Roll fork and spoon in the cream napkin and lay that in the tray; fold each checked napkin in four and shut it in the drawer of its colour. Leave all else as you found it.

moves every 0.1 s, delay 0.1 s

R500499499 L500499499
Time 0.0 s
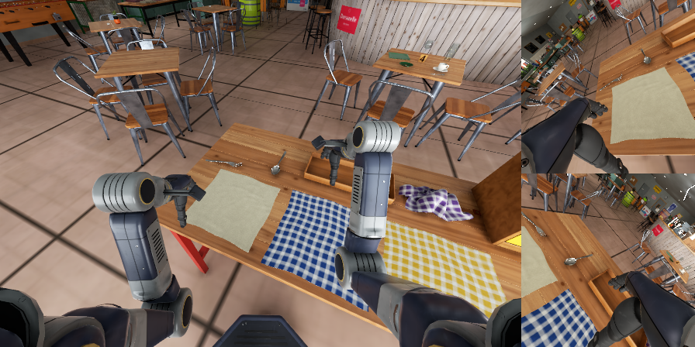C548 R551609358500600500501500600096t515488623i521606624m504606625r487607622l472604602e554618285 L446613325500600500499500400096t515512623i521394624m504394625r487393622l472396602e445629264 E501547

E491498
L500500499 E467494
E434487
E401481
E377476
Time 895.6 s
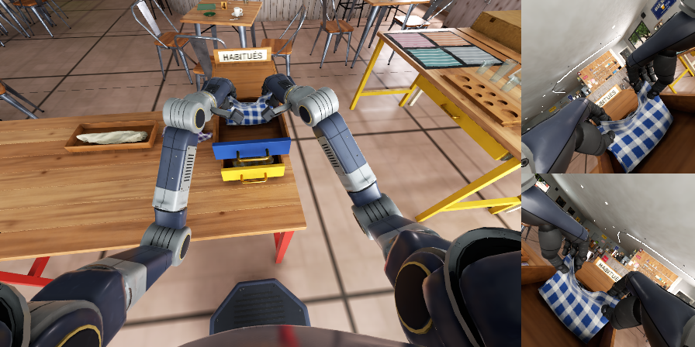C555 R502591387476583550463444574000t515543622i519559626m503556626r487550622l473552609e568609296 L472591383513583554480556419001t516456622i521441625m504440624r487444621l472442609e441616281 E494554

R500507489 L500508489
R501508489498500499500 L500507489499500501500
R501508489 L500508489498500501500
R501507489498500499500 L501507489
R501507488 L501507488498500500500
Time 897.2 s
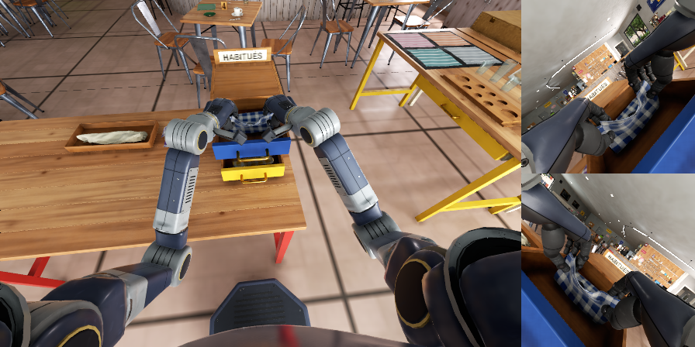C555 R503600375478587545462450578000t515543622i519559626m503556626r487550622l473552609e568615288 L474600372512587548479550416001t516456622i521441625m504440624r487444621l472442609e442621272 E494554

R500500492499500499500 L500501492
R501500491 L500500491499500500500
R501500491498500499500 L501500491499500501500
R500501492 L501501492
R500500493 L500500493499501500500
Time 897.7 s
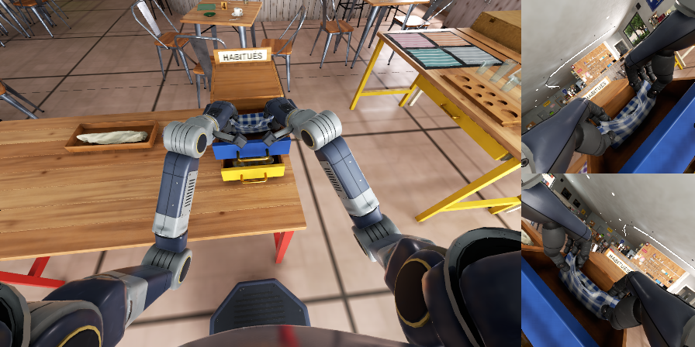C555 R503600371479588543461452579000t515543622i519559626m503556626r487550622l473552609e568616286 L474600368511588547479548415001t516456622i521441625m504440624r487444621l472442609e442622270 E494554

R500500495499500500500 L500499494
R500500497 L500499497499500500500
L500500498
hold
hold
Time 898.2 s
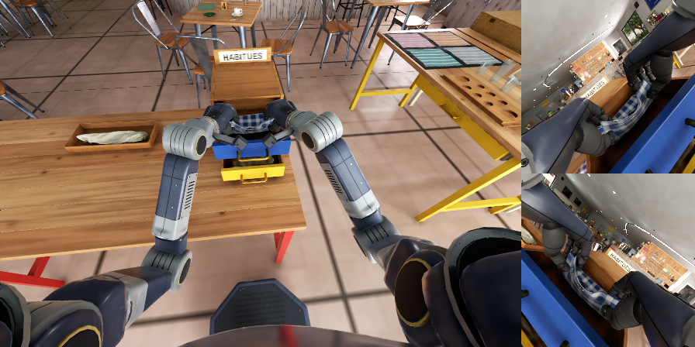C555 R503600370479588542461453579000t515543622i519559626m503556626r487550622l473552609e568617286 L474600366512588545479547414001t516456622i521441625m504440624r487444621l472442609e442622270 E494554

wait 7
Rt503523489i501483493l500501500 Lt500497499i499505499m500501500
R500498498t502513494i501488495m501494497r500503500l499503500 Lt500499500i499504499
Rt500499500i501496499m501499499r500507500l499507500 Lt500500501i500503499l500501500
Rt500493502i501500500m501502500r500508500l500507500 Lt500501500r500501500
Rt499492502l500506500 Lt500501500i500501499
Rt500492502m500502500 Li500501500l500501500
Rt500493501i500505500m500505500r500505500l500505500
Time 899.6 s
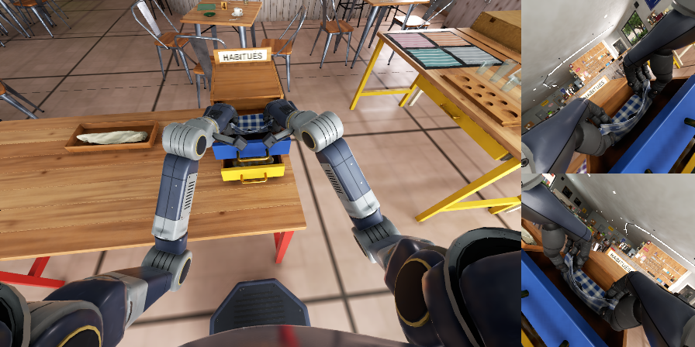C555 R503600370479588542461453579007t515536624i521558626m504558626r487558622l473560609e568617286 L474600366511588545479547414002t515458623i521442624m504440625r487445621l472443609e442622270 E494554

Rt500496500 L500498498t500503501i500499501m500499501r500497500l500498500
R500498498t500496500i500505500m500505500r500506500l500505500 L500497498t500511502i500494501m500495501r500491500l500492500
Rt500496500i500505500m500505500r500506500l500505500 Lt500514501i500492500m500494500
R500497498t500495500i500505500m500505500l500505500 L500497498t500510501i500494500m500496500r500492500l500492500
R499497498t500493500i500507500m500506500r500506500l500507500 Lt500510500i500492500m500493500r500491500l500490500
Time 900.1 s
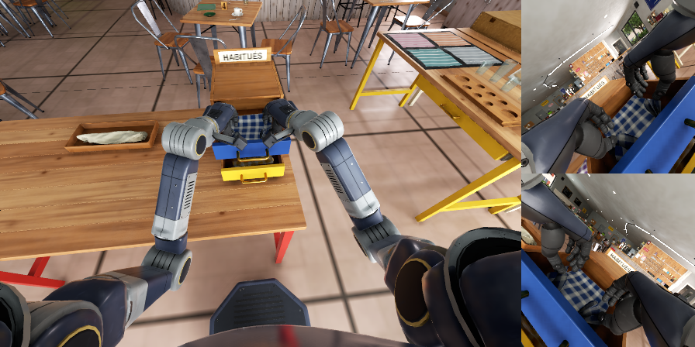C555 R503600370479588542461453579021t515529625i521565626m504565625r487566622l473567609e568617286 L474600366511588545479547414019t515469624i521436625m504435625r487437621l472436609e442622270 E494554

R499497497t500496500i500504500m500504500l500504500 L500497497t500505500i500496500m500496500r500494500l500493500
R500497495t500496500i500503500m500503500r500504500l500504500 L500497495t500505500i500496500m500495500r500495500l500494500
R501497493i500502500m500502500 L500496493t500503500i500498500
R502496491 L500496491i500498500
R502495489t500498500m500501500r500501500l500501500 L500495490i500498500m500499500r500499500
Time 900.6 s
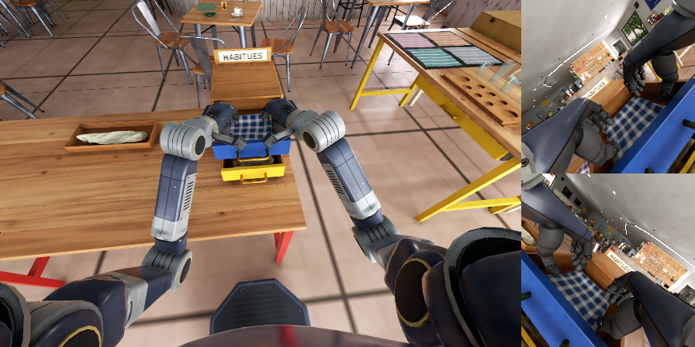C555 R504598367479588542461453579033t515523625i521571626m504571626r487572622l473573609e568617285 L474598364512588545479547414033t515477624i521430625m504429625r487429621l472427609e442622270 E494554

R502494489t500499500m500501500 L500494489t500501500
R502494489t500499500i500501500m500501500l500501500 L500494489t500501500m500499500r500499500l500499500
R502494490 L499494490
R501492492t500499500i500501500m500501500r500501500l500501500 L499493491t500501500i500499500m500499500r500498500l500498500
R501490494t500498500 L499490493t500501500
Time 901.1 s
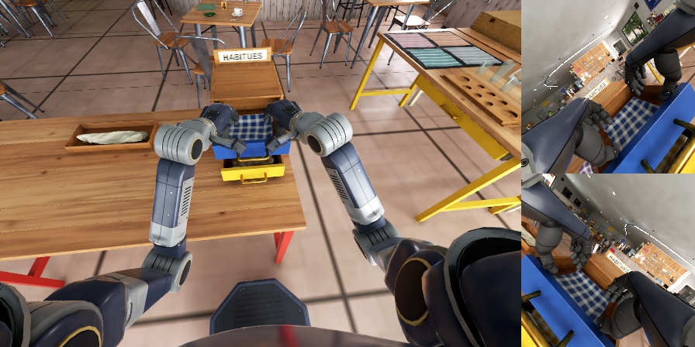C555 R505595362479588542461453579034t515523625i521572626m504572626r487572622l473574609e569617285 L474595359512588545479547414035t515478624i521428625m504428625r487428622l472426609e442623269 E494554

R502486494t501497500i500501500m500501500r500502500l500502500 L499486494t500502500i500499500m500499500
R502483495 L498483495
R502482495i500502500m500501500 L498482495t500502500i500499500m500498500r500499500l501499500
R502480496t500499500e506487515 L498480496
R502480496m500502500r500501500l500501500 L497480496i500499500l500499500
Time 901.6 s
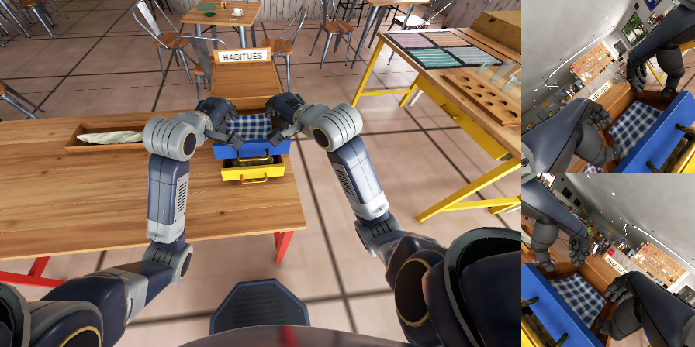C555 R506587360479588542461453579038t515520625i521574626m504573626r487574622l473576609e570612291 L474587357511588545479547414038t515480624i521427625m504426625r487426622l472424609e442619276 E494554

R503481496 L497481496i500499500l500499500
R502483496t500499500i500501500l500501500 L497483496t500501500i500499500m500499500r500499500
R501486497 L498486496i500499500l500499500
R501490498t500499500 L499490497
hold
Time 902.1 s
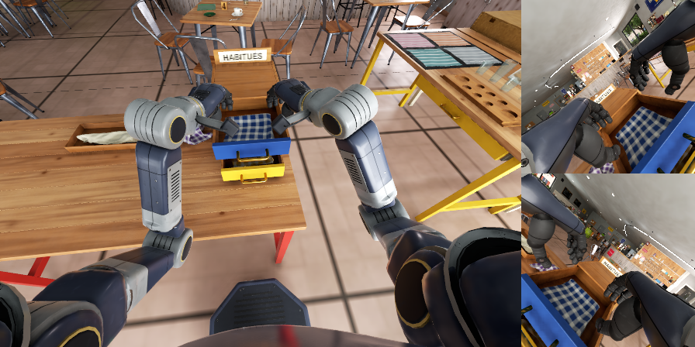C555 R507579359479588542461453579041t515519625i521575626m504575626r487575622l473577609e571607297 L472579355512588545479547414041t515481624i521425625m504425625r487425622l473423609e442615282 E494554

R500498499
hold
hold
R499501494502501500500 L494498497
R499501488504502501500i500499500 L489497495501500500500
